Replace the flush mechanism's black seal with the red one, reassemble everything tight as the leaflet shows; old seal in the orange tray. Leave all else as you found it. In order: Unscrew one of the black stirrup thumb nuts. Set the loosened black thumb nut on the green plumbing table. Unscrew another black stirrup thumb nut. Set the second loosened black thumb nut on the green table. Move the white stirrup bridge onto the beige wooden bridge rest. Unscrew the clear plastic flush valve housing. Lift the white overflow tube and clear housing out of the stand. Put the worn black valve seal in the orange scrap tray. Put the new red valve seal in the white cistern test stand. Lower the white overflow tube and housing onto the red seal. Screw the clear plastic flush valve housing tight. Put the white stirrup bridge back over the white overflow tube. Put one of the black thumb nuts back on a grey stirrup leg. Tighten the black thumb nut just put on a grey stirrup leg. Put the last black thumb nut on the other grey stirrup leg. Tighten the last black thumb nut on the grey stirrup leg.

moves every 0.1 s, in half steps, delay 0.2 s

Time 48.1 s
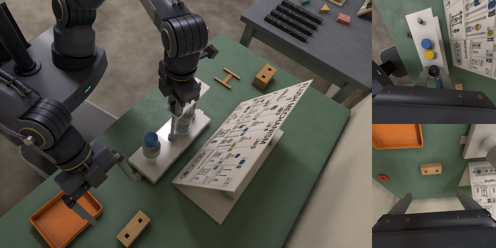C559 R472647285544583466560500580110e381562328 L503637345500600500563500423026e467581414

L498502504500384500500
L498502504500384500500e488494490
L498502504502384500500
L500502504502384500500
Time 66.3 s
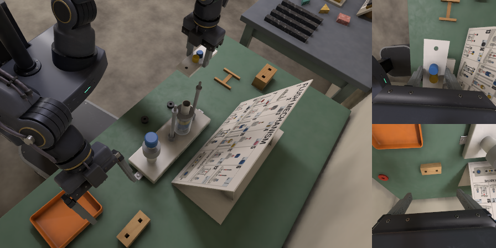C559 R472647285544583466560500580110e381562328 L519639392499600500579501439052e463573445

L572570550
L574572554
L576570550
L576568546
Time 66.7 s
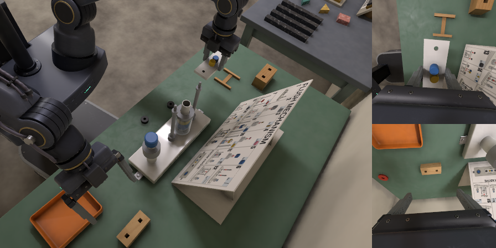C559 R472647285544583466560500580110e381562328 L533651401499600500579501439052e471580446

L578570546
L576568546
L560564540
L540562532
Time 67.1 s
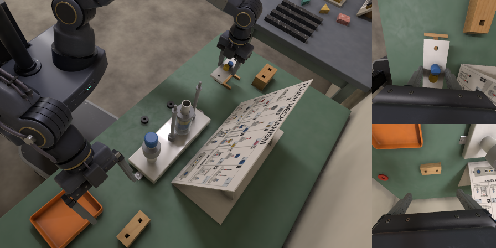C559 R472647285544583466560500580110e381562328 L552668413499600500579501439052e482592445

L522558518
L512554510
L504550504
L500544502500500498516
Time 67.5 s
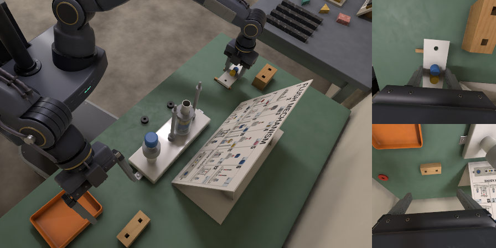C559 R472647285544583466560500580110e381562328 L560681418499600500579501439052e489603445

L498530500
hold
hold
hold
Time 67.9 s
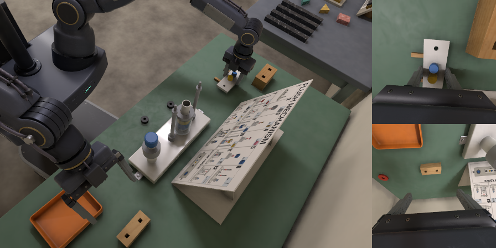C559 R472647285544583466560500580110e381562328 L560687419500600500579500439052e491607445

hold
hold
hold
hold
hold
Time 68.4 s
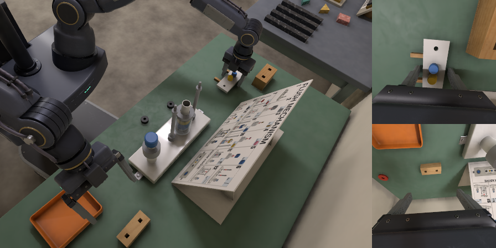C559 R472647285544583466560500580110e381562328 L561688419500600500579500439068e491607445

hold
L496500498
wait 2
L498500500
hold
L498496500
L498474502
L498448500
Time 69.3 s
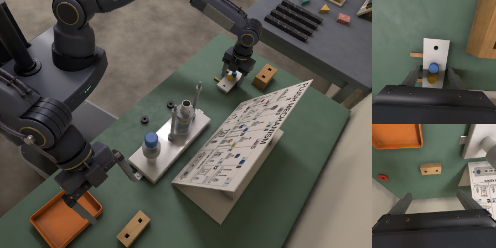C559 R472647285544583466560500580110e381562328 L560688418500600500579500439068e491607445

L492424494500502500500
L484414482500506500500
L470418460500516500500
L456428442500524500500
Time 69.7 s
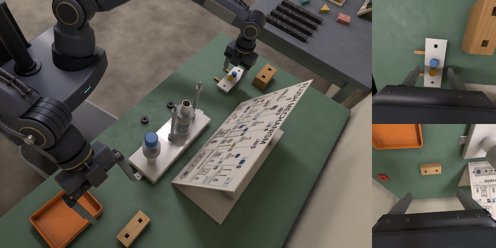C559 R472647285544583466560500580110e381562328 L560678418500600500579500439068e489603445

L448436432500528500500
L444436432500530500500
L444438434500530502500
L446440432500530502500
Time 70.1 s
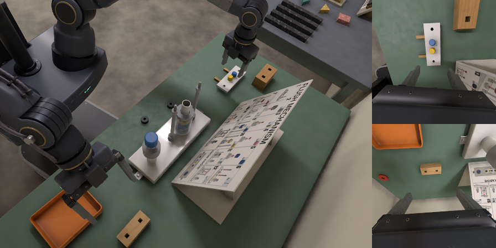C559 R472647285544583466560500580110e381562328 L552662407501600500569500427068e483593442

L444440430500530500500
L442438428500530500500
L444438430500528500500
L446438430500530500500
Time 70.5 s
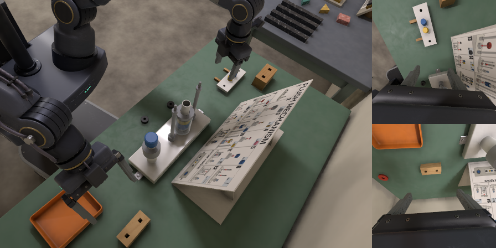C559 R472647285544583466560500580110e381562328 L541649393500600500551500414068e477586438

L444444428498530500500
L440454428500530502500e490494466
L436468424500530502500
L434480422500530500500
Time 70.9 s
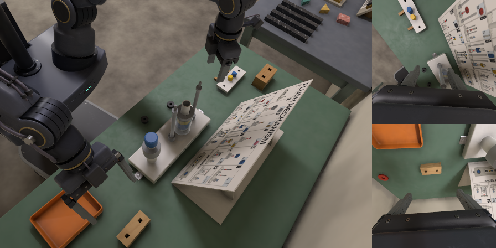C559 R472647285544583466560500580110e381562328 L530636378501600500531500405068e473582433

L436496426500528500500
L444512436500524500500
L462540458500516500500
L478562476498508500500
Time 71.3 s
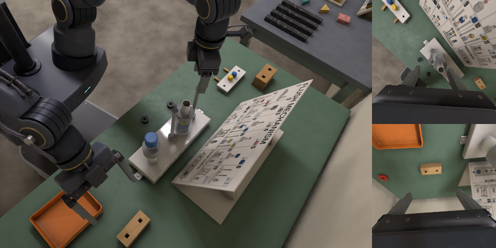C559 R472647285544583466560500580110e381562328 L516631362500600500510500401068e471581425

L492580492
L496584496
L498574500500500500500
L498552502
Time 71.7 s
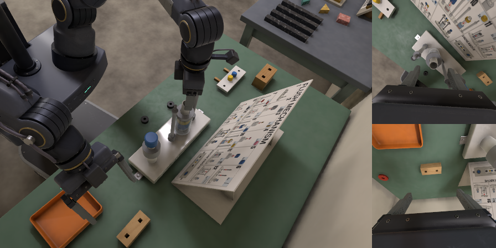C559 R472647285544583466560500580110e381562328 L511642356500600500503500400068e472583423

L498530502
hold
hold
hold
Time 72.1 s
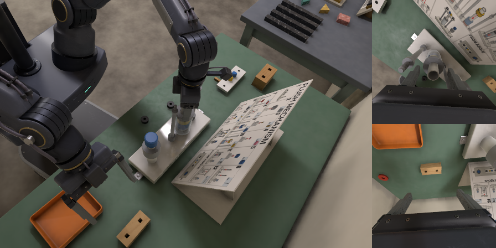C559 R472647285544583466560500580110e381562328 L511654355500600500503500400068e474585423

L498514502
L498526504
L500532506
L500526506
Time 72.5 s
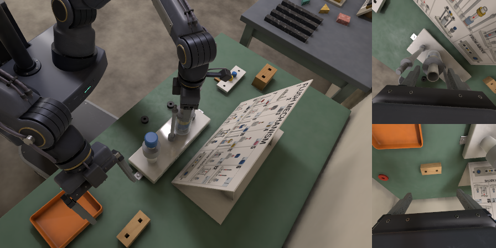C559 R472647285544583466560500580110e381562328 L511655355500600500503500400068e475585423

L500514504
L500506502
hold
L498502502500500500482
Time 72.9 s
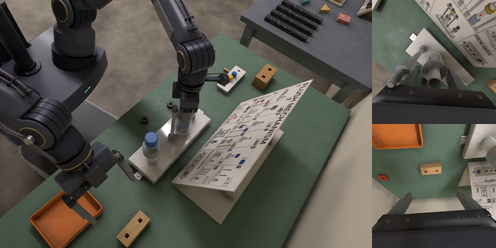C559 R472647285544583466560500580110e381562328 L511659356500600500503500400068e476586424

hold
hold
hold
hold
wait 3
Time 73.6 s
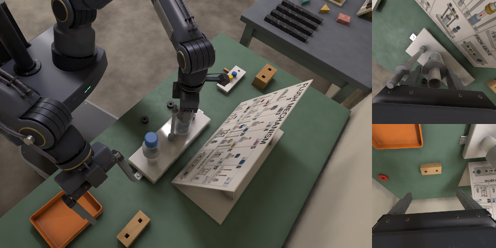C559 R472647285544583466560500580110e381562328 L511660356500600500503500400062e476586424

hold
L498500504500500500493
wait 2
L498500502500450500500
L498500502500400500504
L498500502500378500500
L498500502500378500500
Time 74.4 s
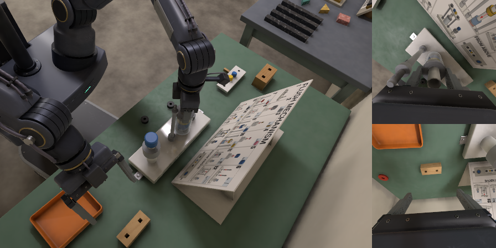C559 R472647285544583466560500580110e381562328 L511660356500600500515500401056e475586423

L498500502500378500500
L498500502500376500500
L498500502500374500500
L498500502500382500515
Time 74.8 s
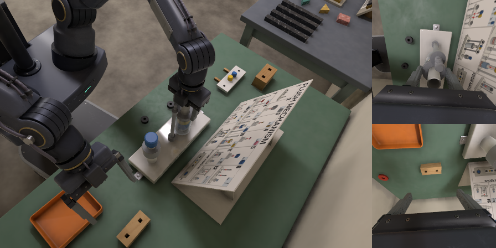C559 R472647285544583466560500580110e381562328 L511659356500600500585500448056e471582420

L498500502500426500510
L500500502500474500500
hold
L498502502
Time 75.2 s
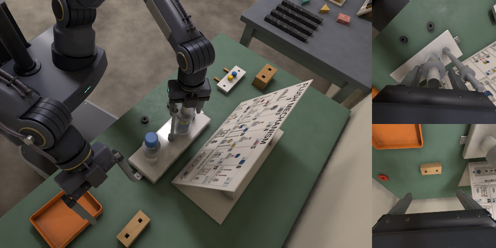C559 R472647285544583466560500580110e381562328 L511659355500600500598500522071e467580417

hold
hold
hold
hold
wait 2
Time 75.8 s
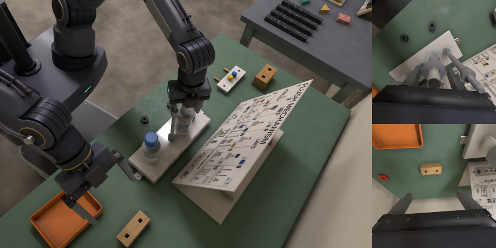C559 R472647285544583466560500580110e381562328 L511659355500600500597500523066e467580417

L500502502
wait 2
L498502502
hold
L498502502500508500500
L498502502500548500500
L498502502500592500500
L498500502500614500500
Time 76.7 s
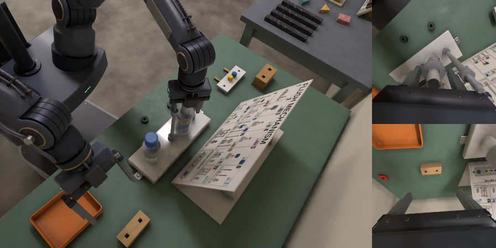C559 R472647285544583466560500580110e381562328 L511659356500600500599500517066e468580417

L500500500500618500500
L500502500500622500500
L498502500500620500500
L498502502500622500500
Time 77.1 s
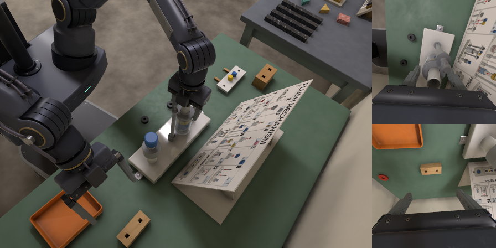C559 R472647285544583466560500580110e381562328 L511659356500600500580500440066e471582420

L498502502500614500484
L498502502500574500500
L498502500500536500500
hold
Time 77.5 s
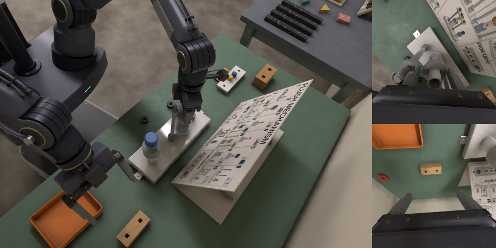C559 R472647285544583466560500580110e381562328 L511659356500600500511500401066e475585423

hold
hold
L498500504500500500493
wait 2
L498500504500450500500e494494500
L498500504500400498500
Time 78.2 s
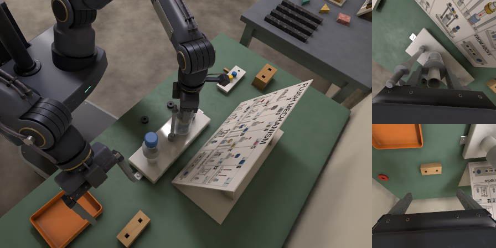C559 R472647285544583466560500580110e381562328 L511659356500600500502500400056e475586423

L498500502500376498500
L498500502500376500500
L498500502500376500500
L498500502500376500500
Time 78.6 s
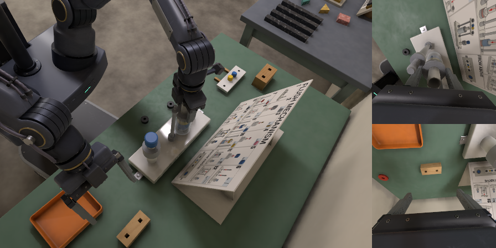C559 R472647285544583466560500580110e381562328 L511659356500600500546500411056e473584422

L498500502500376500500
L498500502500384500514
L498500502500426500510
L500502502500470500500
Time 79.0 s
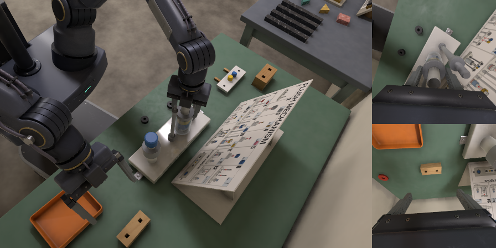C559 R472647285544583466560500580110e381562328 L511659355500600500598500480056e469581419

hold
hold
hold
L496500502
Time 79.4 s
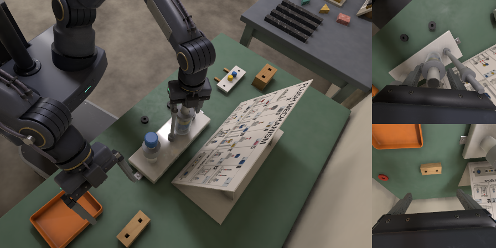C559 R472647285544583466560500580110e381562328 L512659355500600500597500524066e468580417

hold
hold
hold
L500502500500548500500
L500502500500598500500
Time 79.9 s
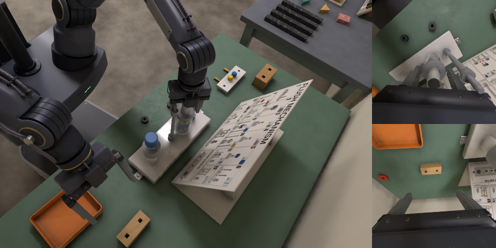C559 R472647285544583466560500580110e381562328 L511659355500600500597500524066e468580417

L500502502500620498500
L498502504500622498500
L498500502500620500500
L498500502500620500500
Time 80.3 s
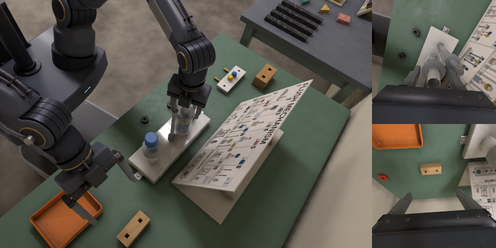C559 R472647285544583466560500580110e381562328 L511659355500600500591500459066e470582419

L498502502500620500500
L498502502500614500484
L500502500500574500500
L500502500500536500500
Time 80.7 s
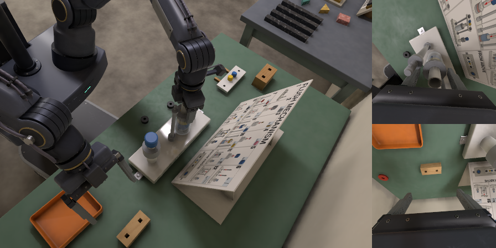C559 R472647285544583466560500580110e381562328 L511659356500600500528500404066e474585423

L498502502
hold
hold
L498500504500500500493
